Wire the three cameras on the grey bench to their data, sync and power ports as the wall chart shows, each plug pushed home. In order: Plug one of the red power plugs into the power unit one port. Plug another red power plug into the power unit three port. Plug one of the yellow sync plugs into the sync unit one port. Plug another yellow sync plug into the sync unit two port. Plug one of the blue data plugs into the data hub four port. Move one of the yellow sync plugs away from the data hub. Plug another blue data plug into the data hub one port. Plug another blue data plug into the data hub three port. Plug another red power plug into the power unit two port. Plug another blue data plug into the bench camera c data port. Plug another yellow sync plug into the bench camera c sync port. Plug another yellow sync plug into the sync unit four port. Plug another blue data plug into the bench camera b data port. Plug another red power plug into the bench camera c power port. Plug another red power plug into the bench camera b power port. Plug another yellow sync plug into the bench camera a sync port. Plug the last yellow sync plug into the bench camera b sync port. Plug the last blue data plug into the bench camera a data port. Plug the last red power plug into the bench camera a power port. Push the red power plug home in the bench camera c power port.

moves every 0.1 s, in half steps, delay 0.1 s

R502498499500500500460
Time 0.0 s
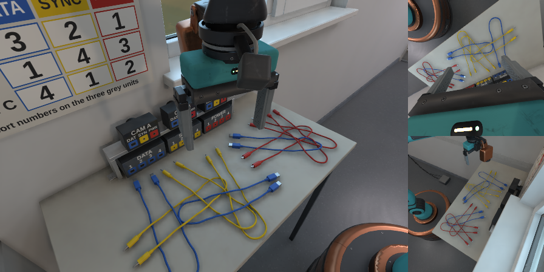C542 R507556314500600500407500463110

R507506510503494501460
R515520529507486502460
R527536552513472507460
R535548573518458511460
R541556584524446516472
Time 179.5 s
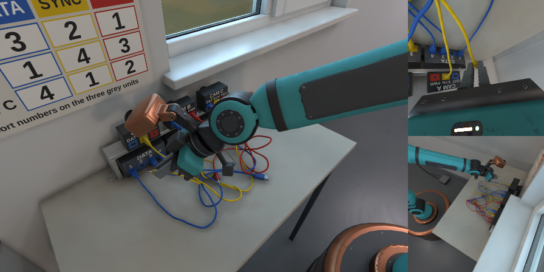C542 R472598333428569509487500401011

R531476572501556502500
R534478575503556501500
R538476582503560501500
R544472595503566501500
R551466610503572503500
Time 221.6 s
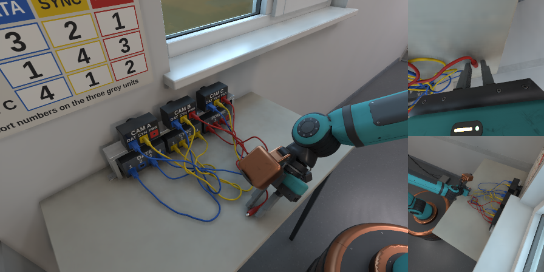C542 R527624319440569460556500417022

hold
hold
R500490500
R493468504500502500500
R483442512501510502500
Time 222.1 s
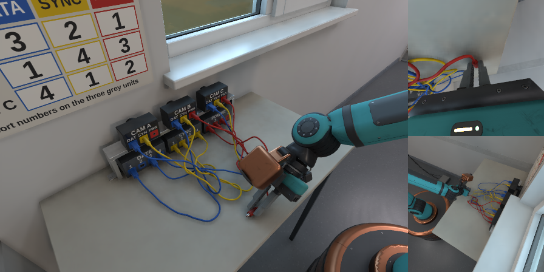C542 R527623319440569460556500417011

R465414523501528502500
R451400536501546502500
R435404547500562500500
R425418555500570500500
R419438557501574502500
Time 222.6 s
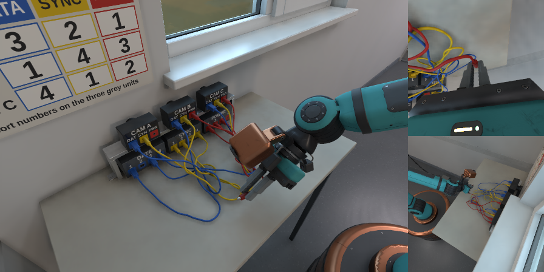C542 R519609325433570474535499406011

R419454555501572502500
R427464548501564504500
R437470541501556504500
R447474538503550503500
R452478534503546503500
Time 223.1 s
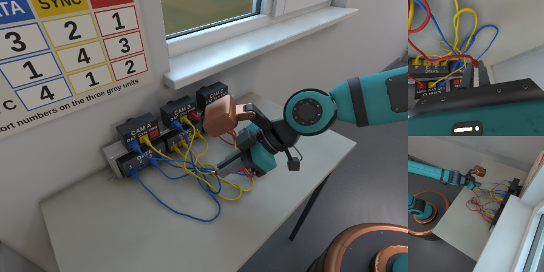C542 R505601334429570504493499400011

R453478531503544501500
R453478531501544502500
R452476534501546502500
R451478536501548502500
R442472541501552502500
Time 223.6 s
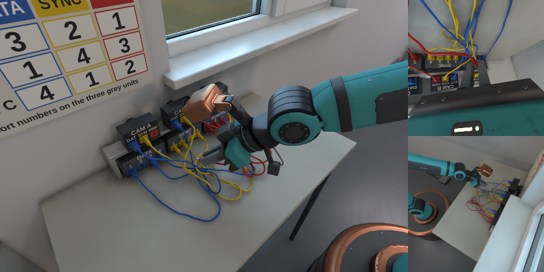C542 R495598341433570525465500406011

R428466550501560502500
R414460560503566501500
R400458569503568501500
R400458569503558501500
R410460561503538501500
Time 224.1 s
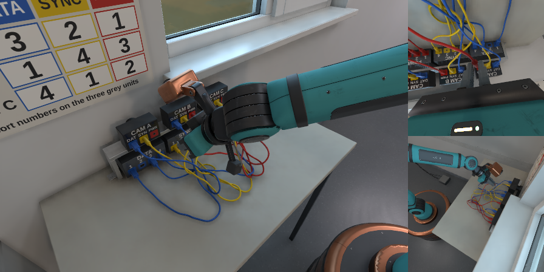C542 R480592351448570549432500427011

R433468546
R460478527
hold
R495492504
hold
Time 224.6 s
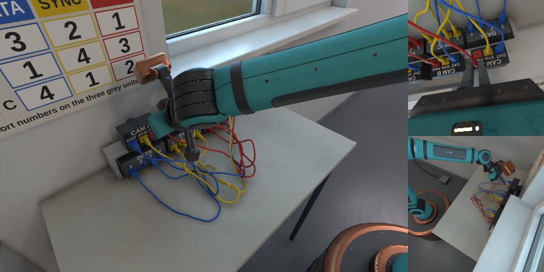C542 R470588358454569555423500436011

hold
hold
hold
R499514498
R496532499497502499500
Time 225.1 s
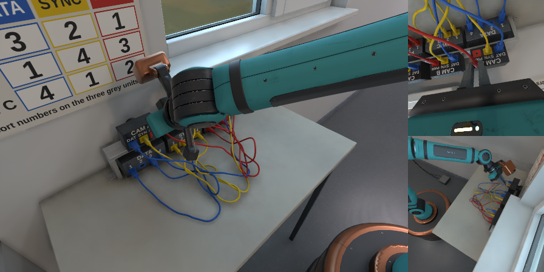C542 R469588358454569555423500436011

R490548503
R488554508497502497500
R487544512
R489530512
R492516509
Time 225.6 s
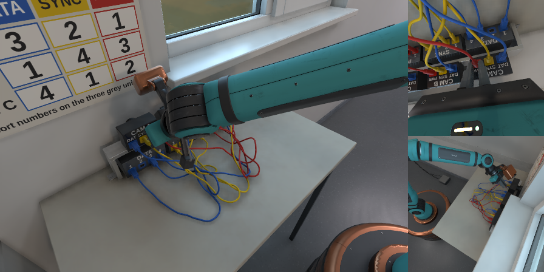C542 R467597360455571555423500436011

hold
hold
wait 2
R501496502498500501500
R499496504497500499500
R496496508
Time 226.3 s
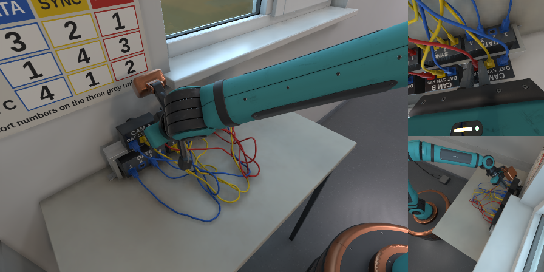C542 R466598361455571554423500436011

R493498511
R489494518
R484492524
R486490521
R490492516
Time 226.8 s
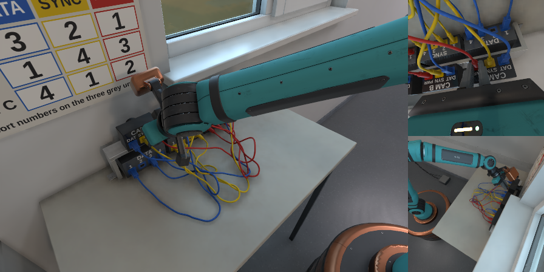C542 R464598363456573553423500436011

R499496504
R506500498
R505500496
hold
hold
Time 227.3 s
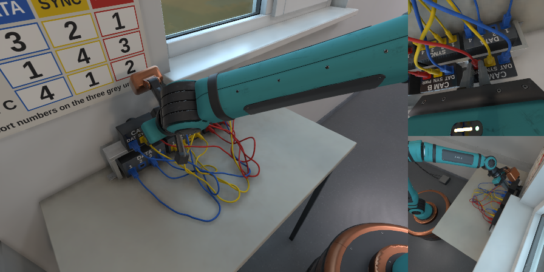C542 R464598363455572553423500436012

hold
R506500498500502500514
R506500498500502500508
hold
hold
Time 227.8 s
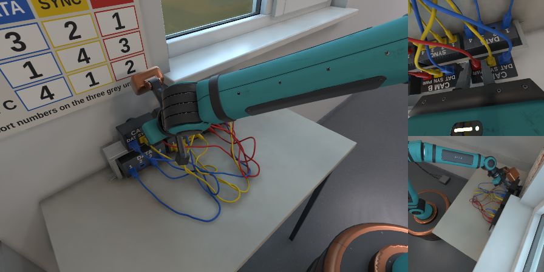C542 R465598363455571554423500437020

R508488493
R522470483
R545454484
R568444496
R591450522
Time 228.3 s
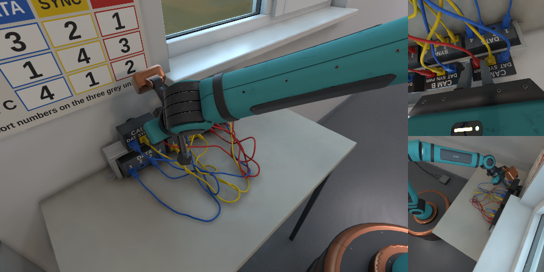C542 R468594361456571554423500437020

R604464551
R612476572502500499500
R616484583
R617488587503498501500
R618490589
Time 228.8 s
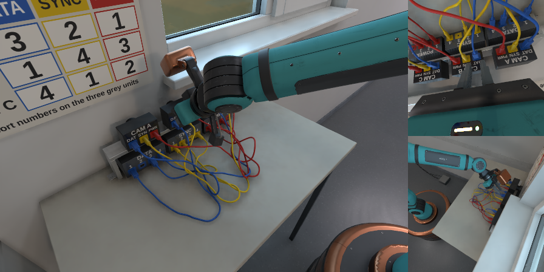C542 R487589372455571554423500436020

R616490591
R616490591503500501500
R614492590
R612492591
R594496586
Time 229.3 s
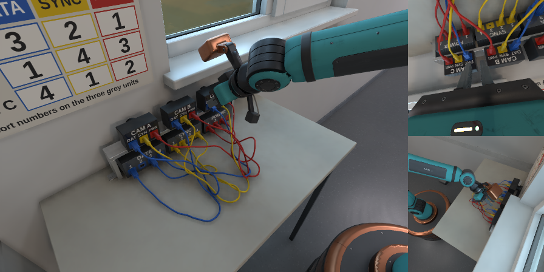C542 R509588389454570554423500436020

R568506577
R541510556
R521508535
hold
hold
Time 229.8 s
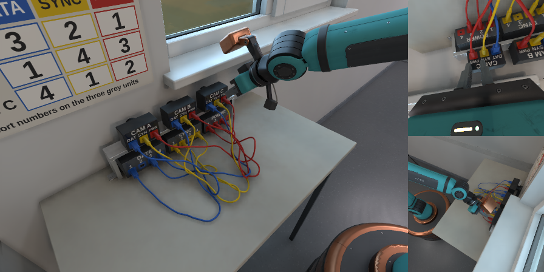C542 R519589401454570554423500436020

hold
hold
R491512511500504500500
R482528522500508500500
R479542526500510500500
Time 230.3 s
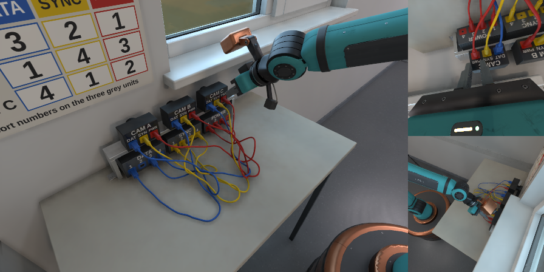C542 R519590403455570555422500437020

R484546522500512500500
R493536511
R499526504
R501514502
hold
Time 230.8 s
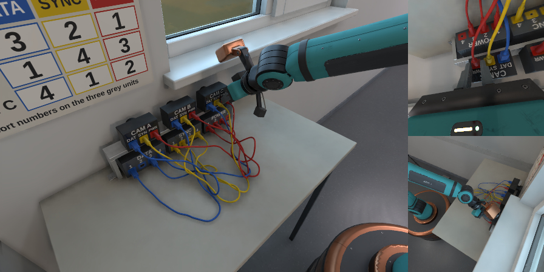C542 R516598406458570558419500441020

hold
hold
hold
R504498499500500500480
hold
hold
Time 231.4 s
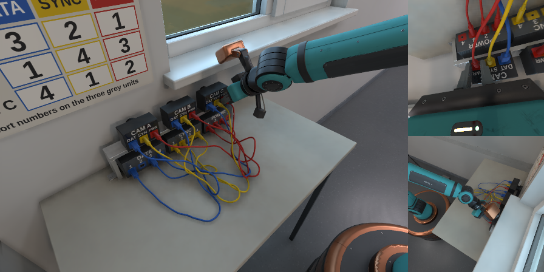C542 R516598406458570558419500441012

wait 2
R502496499501496502500
R504496499501492502500
R504494501503490501500
R504494501503490501500
R504494501503492501500
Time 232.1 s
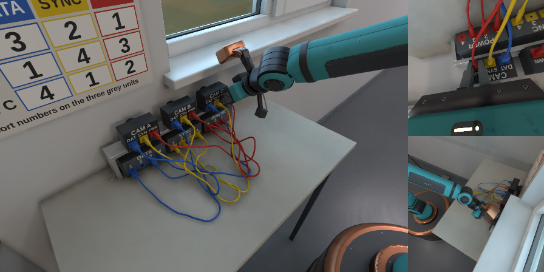C542 R516598406455570556422500438012

hold
hold
hold
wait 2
R499492503
R495490506
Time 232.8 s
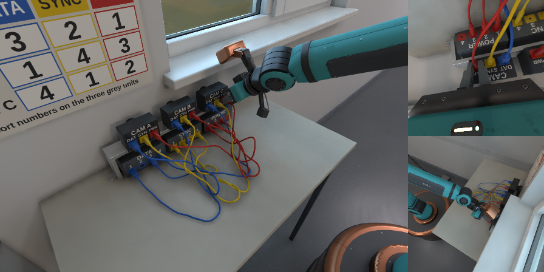C542 R516598406454569555423500436012

R492488509
R491488511
R491490511
R493492511
R499494504
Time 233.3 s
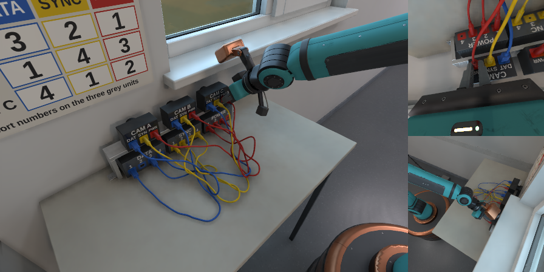C542 R516598407455571554423500436012

R505498496
R507500496
hold
hold
hold
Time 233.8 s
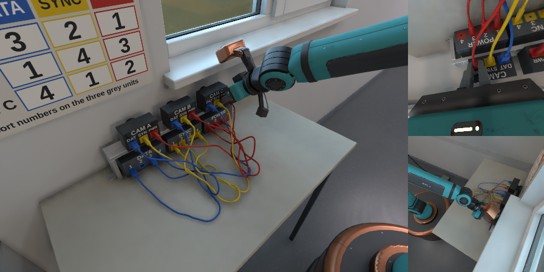C542 R516598407453569556423499436012

R505498496499500498515
R505498496499500498507
hold
hold
R503494497
R513482488
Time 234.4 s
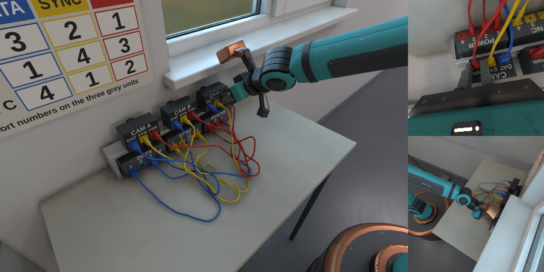C542 R516598406453569555423500436019

R528464477
R555450468497500499500
R579444465495500497500
R602448470494500494500
R616456476491500492500
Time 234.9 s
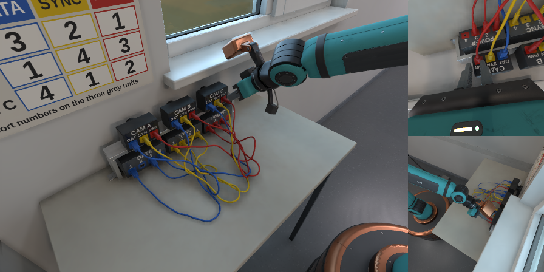C542 R524591402454570555423500436019

R626466482489500491500
R632470486489500491500
R633474490489500491500
R629476491491500492500
R613478494492500494500
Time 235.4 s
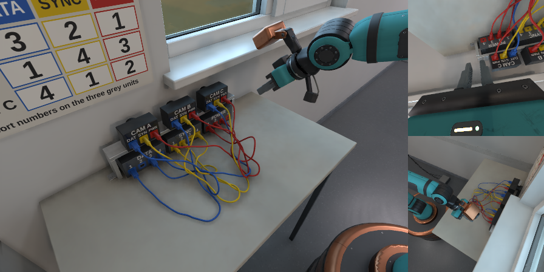C542 R548585399458576550424500436019

R591482495494500494500
R560488496
hold
hold
hold
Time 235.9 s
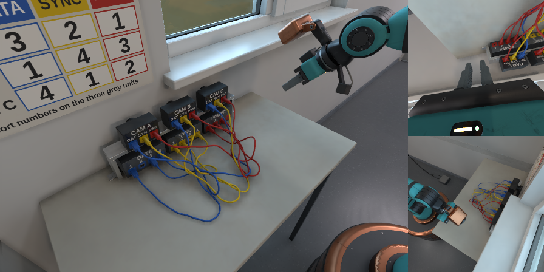C542 R562583398460579547424500435019

hold
hold
hold
hold
R502498499
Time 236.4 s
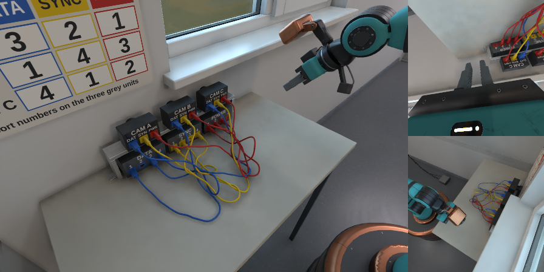C542 R562583398460579547424500436019

hold
hold
hold
hold
hold
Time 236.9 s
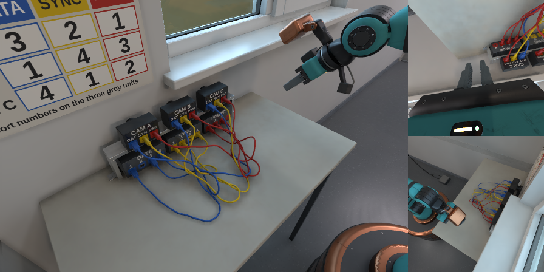C542 R562583398460579547424500436019

done
